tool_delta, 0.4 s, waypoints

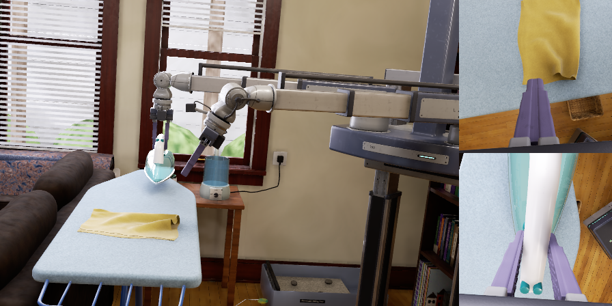R -227 340 1971, 0 100 0, 100 0 9, 29. L -92 311 1437, -47 88 0, 1 0 100, 0. Camera 1373, 1 17 98, 100 -8 0

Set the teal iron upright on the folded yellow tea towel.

R343476499500500447471 L500500499500500500500
